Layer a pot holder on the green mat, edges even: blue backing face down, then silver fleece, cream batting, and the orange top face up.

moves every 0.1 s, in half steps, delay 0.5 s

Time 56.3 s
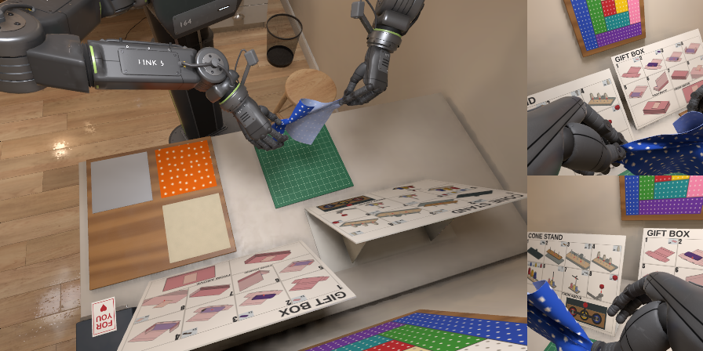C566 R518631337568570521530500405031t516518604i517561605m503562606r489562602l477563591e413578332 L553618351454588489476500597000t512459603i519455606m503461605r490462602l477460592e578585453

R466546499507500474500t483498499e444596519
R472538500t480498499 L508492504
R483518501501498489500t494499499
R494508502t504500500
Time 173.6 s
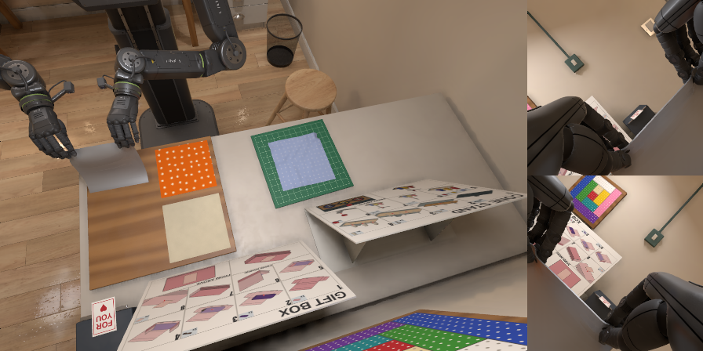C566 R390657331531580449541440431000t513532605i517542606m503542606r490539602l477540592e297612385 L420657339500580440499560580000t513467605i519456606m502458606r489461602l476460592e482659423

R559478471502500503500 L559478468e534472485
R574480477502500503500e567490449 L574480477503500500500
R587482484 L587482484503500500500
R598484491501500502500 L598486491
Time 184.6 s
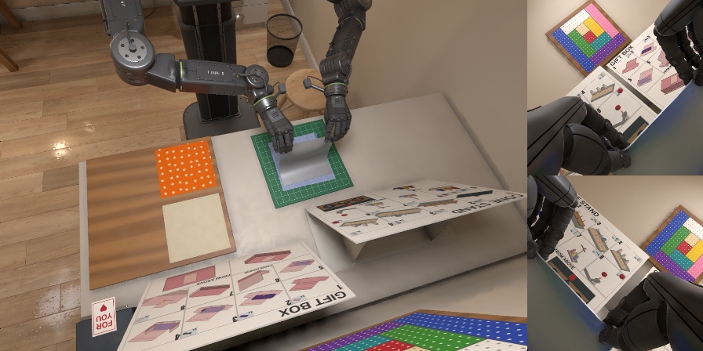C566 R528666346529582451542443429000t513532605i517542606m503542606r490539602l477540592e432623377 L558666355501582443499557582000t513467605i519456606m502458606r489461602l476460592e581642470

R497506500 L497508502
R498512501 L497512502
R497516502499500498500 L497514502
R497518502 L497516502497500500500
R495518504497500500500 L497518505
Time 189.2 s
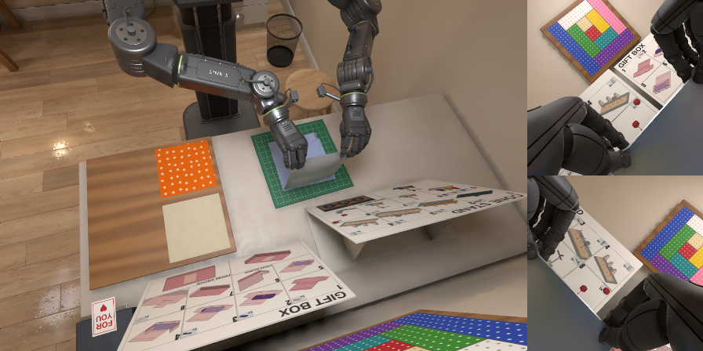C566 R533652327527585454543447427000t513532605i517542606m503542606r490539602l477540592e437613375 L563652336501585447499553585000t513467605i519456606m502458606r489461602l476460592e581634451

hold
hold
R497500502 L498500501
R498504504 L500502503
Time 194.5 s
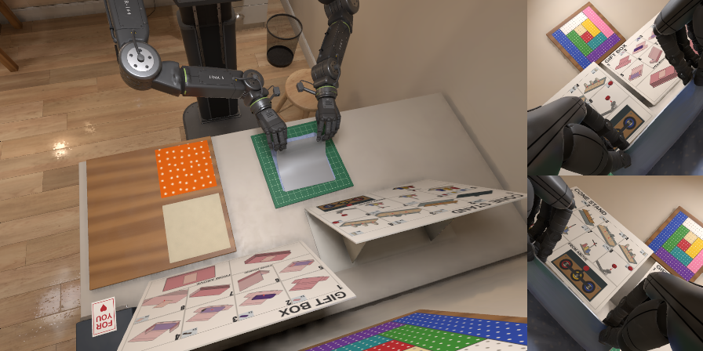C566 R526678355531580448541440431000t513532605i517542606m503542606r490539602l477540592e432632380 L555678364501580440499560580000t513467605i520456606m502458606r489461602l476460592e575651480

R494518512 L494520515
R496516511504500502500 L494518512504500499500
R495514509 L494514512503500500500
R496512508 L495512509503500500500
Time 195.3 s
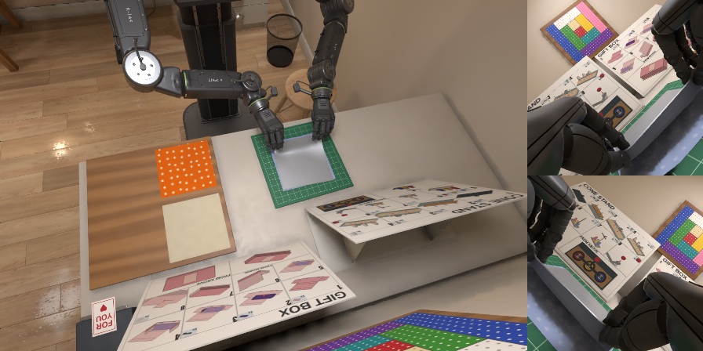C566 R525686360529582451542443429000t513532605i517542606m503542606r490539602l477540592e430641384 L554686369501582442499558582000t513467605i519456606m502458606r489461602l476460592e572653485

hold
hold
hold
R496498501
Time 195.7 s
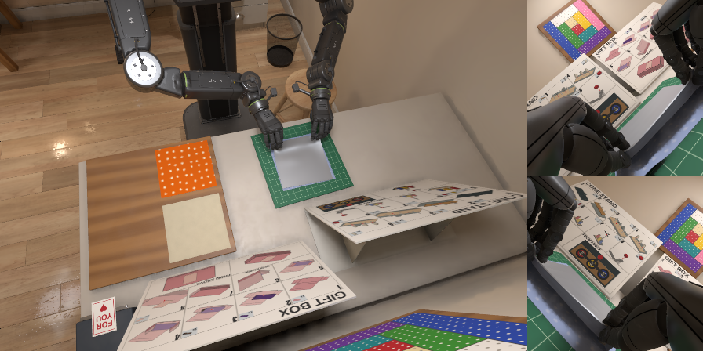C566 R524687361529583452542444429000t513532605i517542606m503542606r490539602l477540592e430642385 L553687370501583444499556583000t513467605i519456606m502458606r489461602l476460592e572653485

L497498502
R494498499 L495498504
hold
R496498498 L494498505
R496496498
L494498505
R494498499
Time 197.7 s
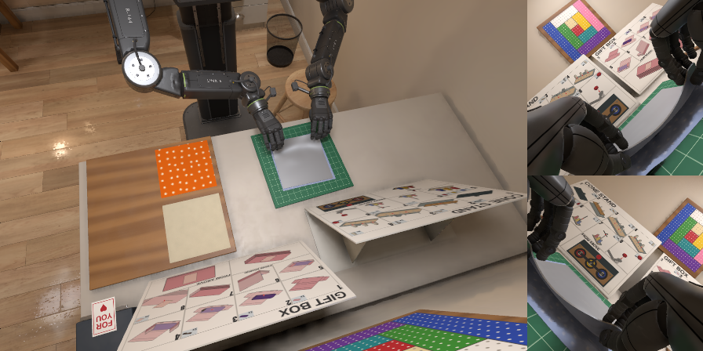C566 R524686360529583452542444429010t513529604i518551606m503551606r489549603l476551592e429642385 L553686371501583444499556583010t513471605i518449606m503449606r489449603l476448592e572653486

R494498515 L492498516
R492496516e488524514 L494496518
R492496519500500500500 L492494519
R492494519e488524514 L492492519
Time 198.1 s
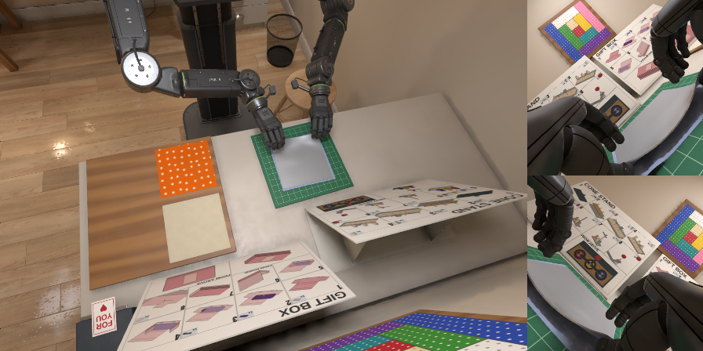C566 R523685361529583451542444429021t513523604i518556605m503556605r489556602l477558592e428642385 L552685372501583444499556583021t512478605i518444605m504443606r489443602l477442592e573652487

R492490519 L492490519
R492488519e487522516 L493488521
R492484519 L494482518
R491480517e488520514 L494478518
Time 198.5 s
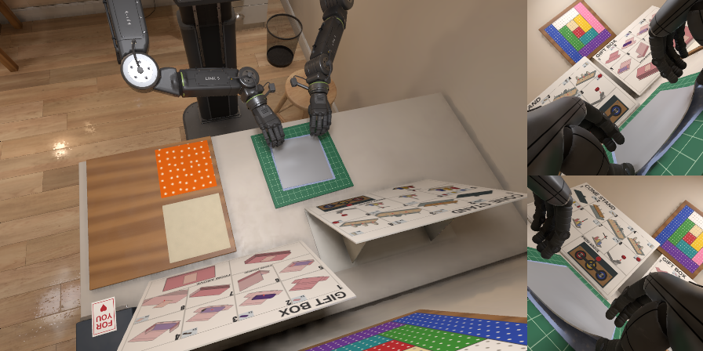C566 R522685363529583452542444429021t513523604i518556605m503556605r490556602l477558592e427645386 L552685374501583444499556583021t512478605i518444605m504443606r489443602l477442592e572652489

R492472516e490520516 L494472515
R494466515e489524519 L494466515
R496460514e492524522 L494460512
R496456511e493524521 L493456511
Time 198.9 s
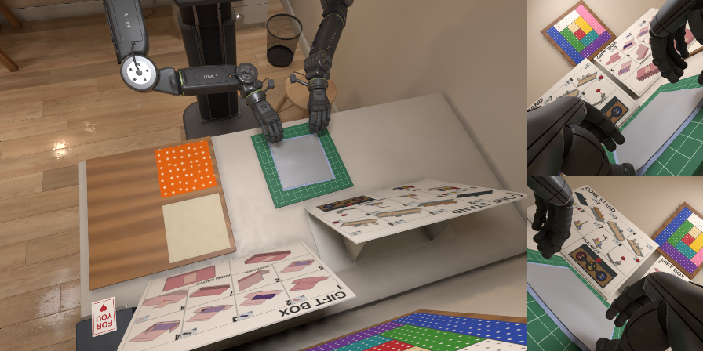C566 R522684366529583452542444429021t513523604i518556605m503556605r490556602l477558592e425648388 L551684377501583444499556583021t512478605i518444605m504443606r489443602l477442592e573651491

R496456508e497520518 L495456509
R496460508 L493462508
R497472505 L497472505
hold
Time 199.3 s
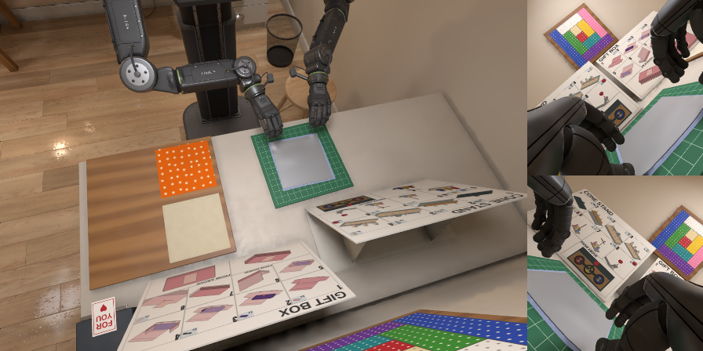C566 R521680369529583452542444429021t513523604i518556605m503556605r490556602l477558592e423651391 L550680379501583444499556583021t512478605i518444605m504443606r489443602l477442592e574649493

hold
hold
hold
B500499500
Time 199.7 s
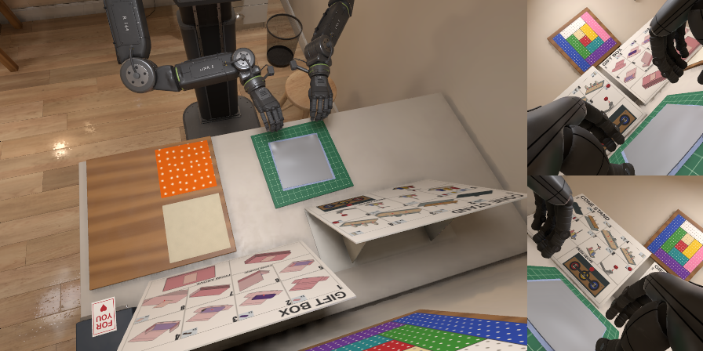C566 R521673370529583452542444429021t513523604i518556605m503556605r490556602l477558592e423654393 L550673381501583444499556583021t512478605i518444605m504443606r489443602l477442592e577645494

B500493500
B501482500
L493498501 B502468501
B503455501
B503445501
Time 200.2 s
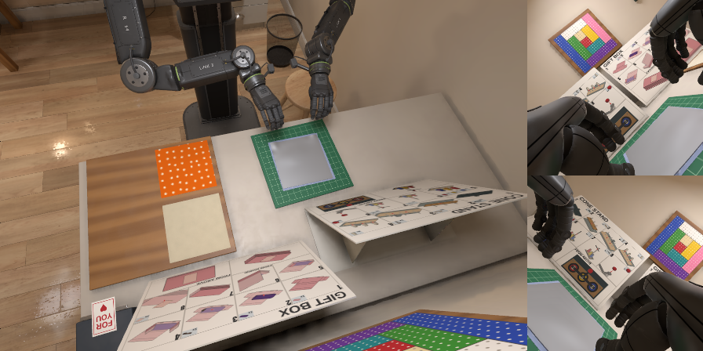C566 R521672370529583452542444429021t513523604i518556605m503556605r490556602l477558592e423654394 L550672381501583444499556583021t512478605i518444605m504443606r489443602l477442592e578644494

B503439500
B503435501
B503435501
R500498503 B503437501
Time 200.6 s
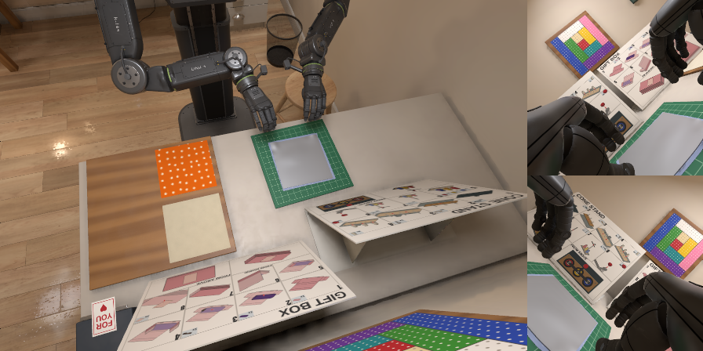C566 R513672368529583452543444429021t513523604i518556605m503556605r490556602l477558592e416654391 L542672378501583444498556583021t512478605i518444605m504443606r489443602l477442592e571644491

B503443500
B503452501
B502463501
B501476500
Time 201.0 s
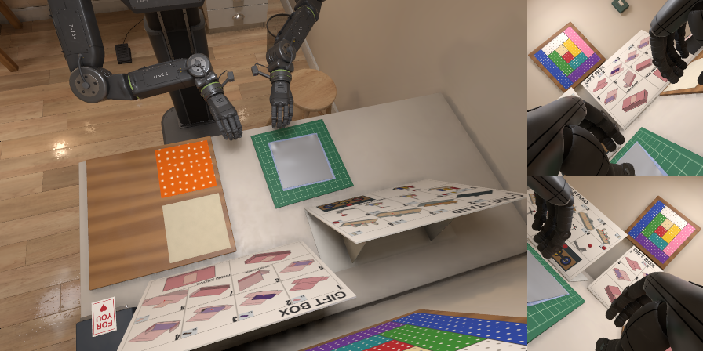C566 R488672359529583452543444429021t513523604i518556605m503556605r490556602l477558592e393654383 L517672370501583444499556583021t512478605i518444605m504443606r489443602l477442592e548644484

B501490500
hold
hold
hold
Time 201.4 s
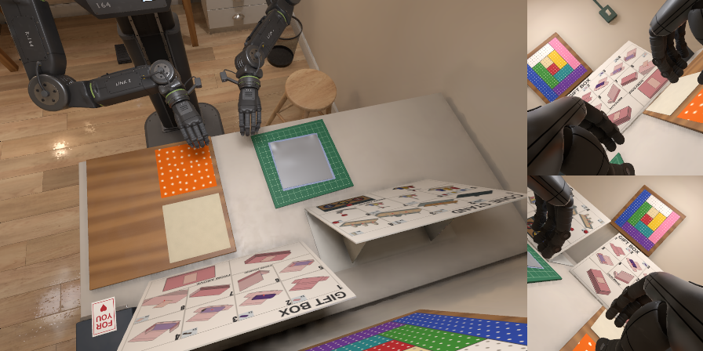C566 R466672352529583452543444429021t513523604i518556605m503556605r490556602l477558592e371654376 L495672363502583444499556583021t512478605i518444605m504443606r489443602l477442592e525644477

hold
hold
R488498492504498502500t500494500i500506500m500506500r500506500l500506500 L490498490504502499500t500505500i500494500m500495499r501495500l500495500
R485498484507498505500t500488500i500512500m500511500r500512500l500511500 L488498482509502498500t500511500i500489500m500489499r501489500l500489500
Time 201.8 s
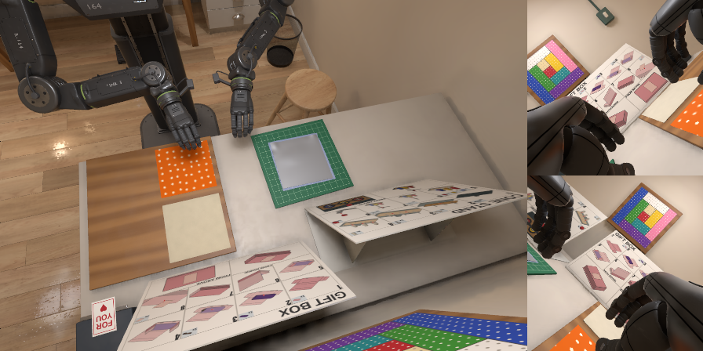C566 R463672351529583452543444429021t513523604i518556605m503556605r490556602l477558592e365654373 L492672362501583444498556583021t512478605i518444605m504443606r489443602l477442592e519644475

R479498473512496508500m500511500 L483498472514504499500t501511500i500489500m500489500r500489500l500489500
R474498467513494510500l500506499 L478498466516506498500
R470496462516494513500m500502500 L474496462520508497500t500503500
R468496459516492513500 L472496458522508498500t500501500
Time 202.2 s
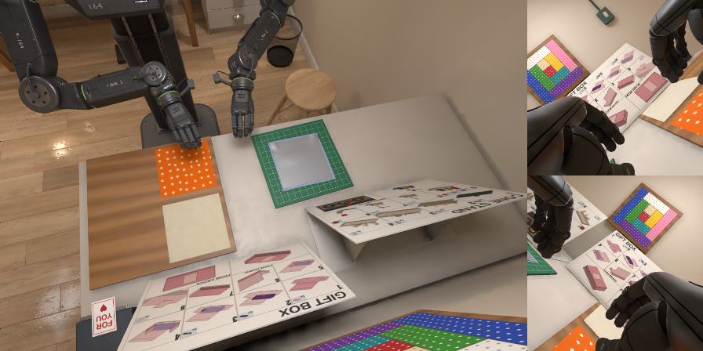C566 R463672351529583452543444429022t513522604i518556605m503557605r490557602l477558592e365654373 L492672362501583444498556583022t512478605i518444605m504443606r489443602l477441592e519644475

R468498457520492515500l500501500 L469496455524508498500
R467498452520492515500 L470496452526508497500
R468498451521492517500 L467496449526510497500
R467500449521492517500e478456469 L468496447527510496500
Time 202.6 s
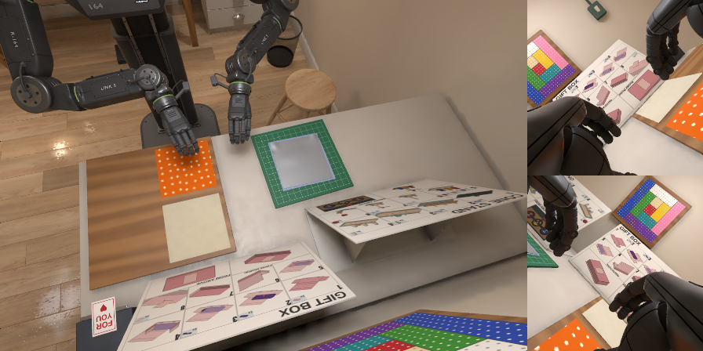C566 R460672347526587458547450427044t512511604i518568605m503568605r490568602l477569592e362653371 L490673357501587450500550587044t513489605i518433605m504432605r489432602l477430592e521643468

R468500451522490518500 L466498445527510496500
R469500448522492518500 L466498445527510496500
R471498451524492517500 L470500447529510498500
R473500453522492515500 L474500449529510498500
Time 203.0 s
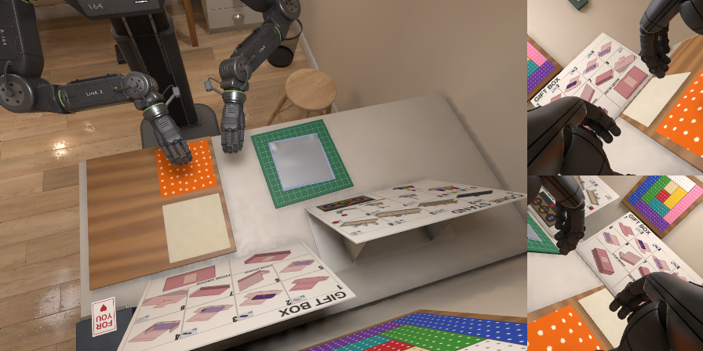C566 R455672340521592467554462425045t513511604i518568605m503568605r490568602l477570592e358648368 L486673350500592462505538592045t513489605i518432605m504432605r489431602l477430592e522643456

R477500455522492515500 L477500452526510497500
R479502455520492515500 L478502453525510496500
R482506458518492513500 L481504454523508497500
R483510460516492513500 L484508454522508498500
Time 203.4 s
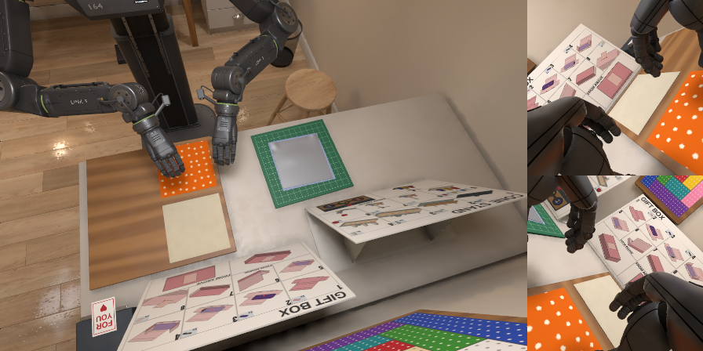C566 R450673332512597480560476424045t513511604i518568605m503568605r490568602l477570592e355642363 L481673342501597476510524597045t513489605i518432605m504432605r489431602l477430592e520644442

R486516460516494513500 L486516457519506498500
R489522460514494512500 L486520460519506498500
R490526462514494512500 L487526462516506498500
R491528463513494510500 L490526462516506498500
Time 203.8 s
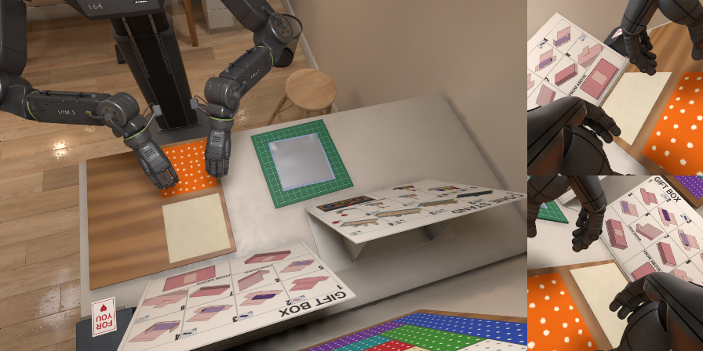C566 R447674325505600492565491425045t513511604i518568605m503568605r490568602l477570592e354636360 L477674334501600491516509598045t513489605i518432605m504432605r489431602l477430592e516643429

R494530467512496508500 L493528465513506497500
R495530471509496508500 L493528469513504497500
R497528474509496508500 L494528474512504498500
R498526476509496508500 L495528478512504498500
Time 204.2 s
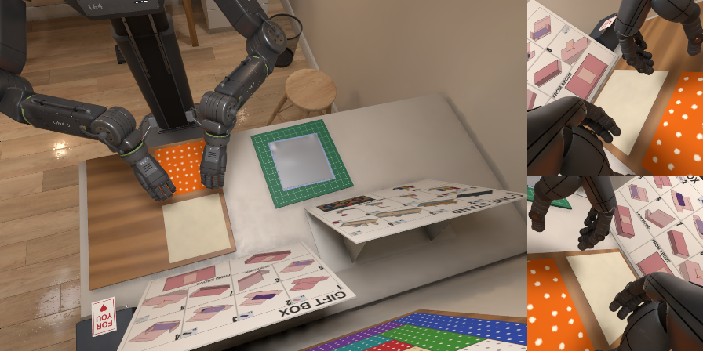C566 R444677319498600501568502427045t513511604i518568605m503568605r490568602l477570592e356633358 L475676328502600502519498598045t513489605i518432605m504432605r489431602l477430592e510642418

R499524480508496507500 L498524481509504498500
R499522483507498505500 L496520485509502498500
R498514488 L498514491506502498500
hold
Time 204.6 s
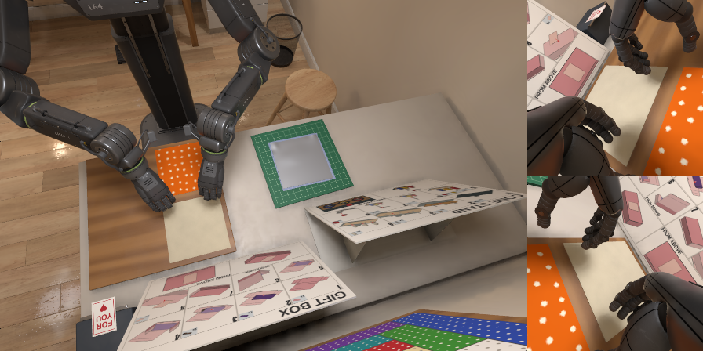C566 R443682314493599507570510429045t513511604i518568605m503568605r490568602l477570592e361632358 L474681322503599510522489597045t513489605i518432605m504432605r489431602l477430592e505641411

hold
hold
hold
L498498501
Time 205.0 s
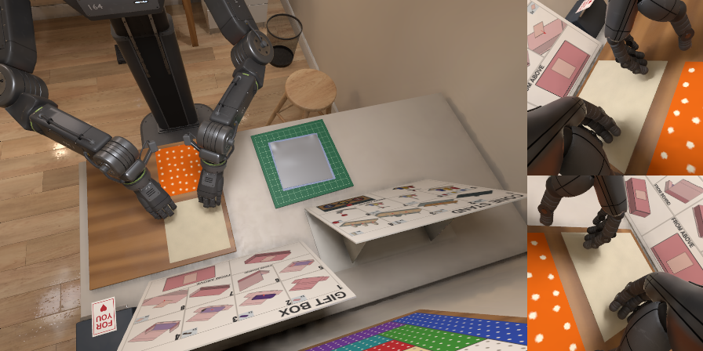C566 R443686310489599512571516431045t513511604i518568605m503568605r490568602l477570592e366632358 L474685319504599516524484596045t513489605i518432605m504432605r489431602l477430592e500640406

hold
R500500503
hold
hold
R500498503
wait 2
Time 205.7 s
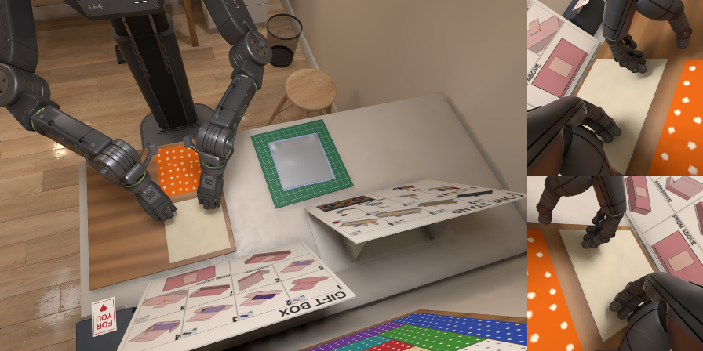C566 R443686310489599512571517431045t513511604i518568605m503568605r490568602l477570592e367632358 L474686318505598517524483595045t513489605i518432605m504432605r489431602l477430592e499640405

R498500501 L500502503
R500504503 L500506503
R500508503 L500510503
R500510503 L498510501
R498510501 L498510501
R498510501 L498510501
hold
L497504502
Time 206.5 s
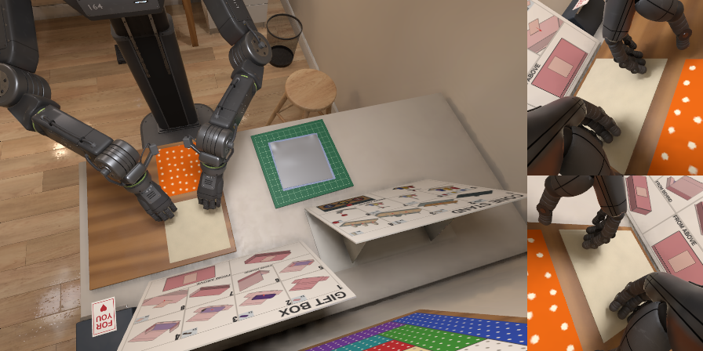C566 R443687310489599512571517431045t513511604i518568605m503568605r490568602l477570592e367632358 L474686318505599517524483595045t513489605i518432605m504432605r489431602l477430592e499640405

R490502500 L491502502
R480502498 L484502500
R471500495 L475502497
R464500493m500501500 L467502493
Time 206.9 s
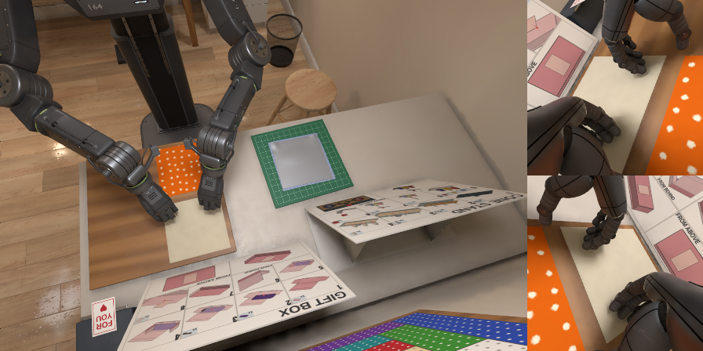C566 R444689310489599512571517431045t513511604i518568605m503568605r490568602l477570592e368633359 L474688318504598517524483595045t513489605i518432605m504432605r489431602l477430592e499641405

R460500491501500502500 L461502493
R456500489 L458500492
R456500489i499499500e468494495 L455500492i500499501
R453502489 L453500489
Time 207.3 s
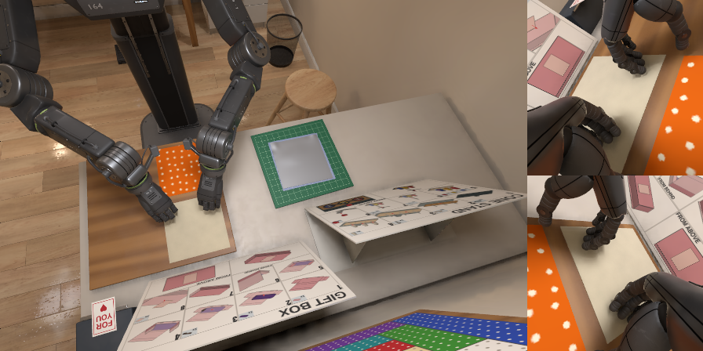C566 R443689309489599512571516431045t513511604i518568605m503568605r490568602l477570592e367633359 L473688318504599516524483596044t513489605i517433605m504432605r489431602l477430592e498641405

R450502489 L450500489i501499500m499499500
R448502490 L450502489i501498500
R444502488m500499500 L448502490
R444500488 L447502488
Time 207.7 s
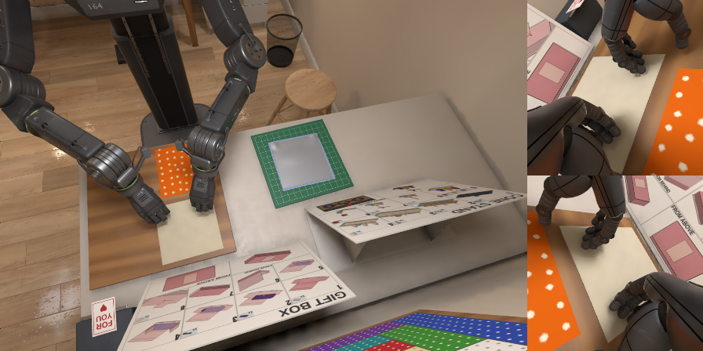C566 R438689308489599512571517431046t513511604i518569605m503569605r490568602l477570592e363633359 L468689317504599516524483596044t513489605i517433605m504432605r489431602l477430592e495641403

R442500488 L444502488i500498500e463490476
R442500488 L443502487m501500500
R442500488i500498500 L444502488
R442502488 L444502488
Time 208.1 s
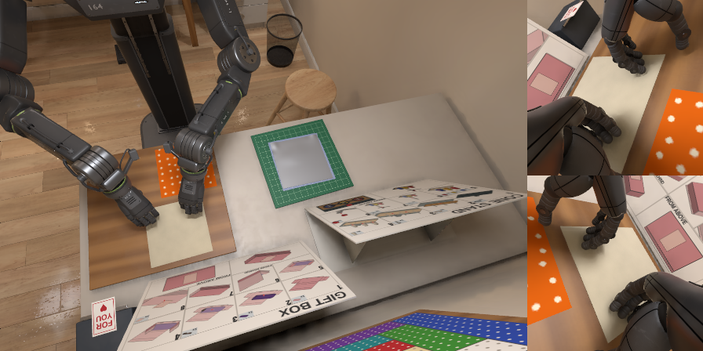C566 R430689306488599512571517431046t513511604i518568605m503569605r490568602l477570592e357633358 L461688315504599516524483596045t513490605i518433605m503432605r489431602l477430592e491641400

R444502488 L446502490
R447500488 L447502488
R448502490i499499501m500500501 L448502490
R450502489 L448502490
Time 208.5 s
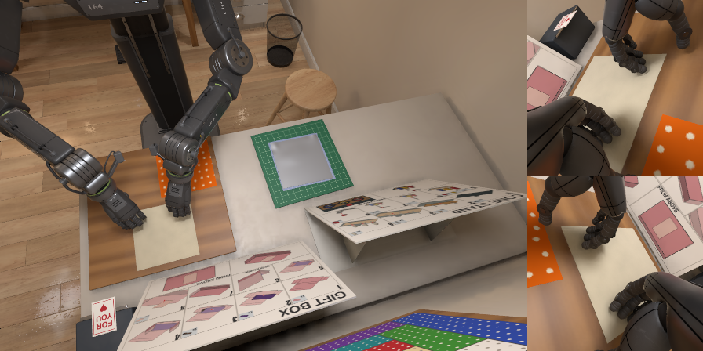C566 R422689304488599512571517431045t513511604i518568605m503568605r490568602l477570592e350633358 L453688313504599516524483596045t513490605i518432605m503432605r489431602l477430592e486640397

R453502489 L453502492
R456502489i499499500 L455502492
R458502490m500501500 L458500492m499500501
R461502490 L461502493
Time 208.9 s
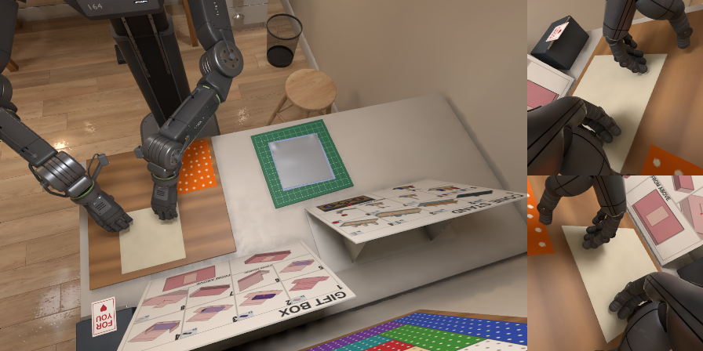C566 R413689302488599512571517431045t513511604i518568605m503568605r490568602l477570592e344632359 L444688311504599516524483596045t513490605i518432605m504432605r489431602l477430592e479639394

R464502493 L464502493
R469502494i500499499 L469502494e472484487
Rm500500499 L479502496m500499500
R489502499
